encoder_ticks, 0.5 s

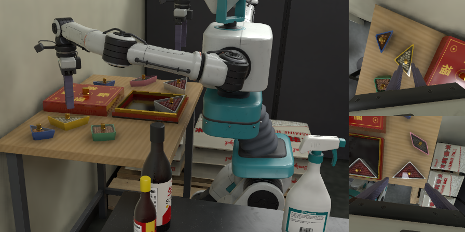R joints 18 111 7 117 121 -102 29, 297 -405 197, 0 0 -100, 0 -100 0, 128. L joints 100 13 -96 53 -79 94 -110, 591 111 83, -1 0 -100, 49 -87 0, 31. Torso joints 263. Base. Camera 3 1379 562, 16 -92 -36, -98 -18 3
2257,3312,2126,3384,3419,883,2373,128,3190,2190,959,2650,1144,3114,792,31,263,0,0,2048

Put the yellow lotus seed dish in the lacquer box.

2257,3312,2126,3383,3419,883,2372,128,3155,2197,947,2646,1125,3075,786,31,263,0,0,2048
